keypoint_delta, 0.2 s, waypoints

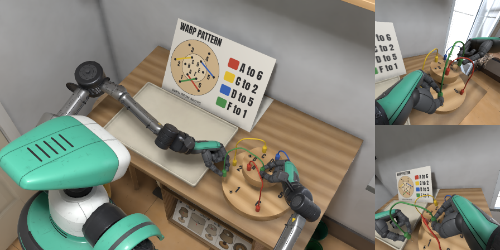R 182 1152 670, -64 62 44, 56 -1 83, 1, tips 15 36 124, 16 59 125, 6 45 63, -10 43 56, -22 42 50. L 57 1211 709, 43 73 -53, -78 0 -63, 2, tips 15 -35 124, 16 -60 124, 7 -45 62, -10 -43 56, -22 -42 51. Base. Camera 1356, -4 80 59, 100 5 0

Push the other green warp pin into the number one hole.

R501501501502500504497500496t501515495i503485494m500500500r500500500l501499501 L500500500504500503497500497t501491497i501509497m500501501r500500500l501501501 B500500500
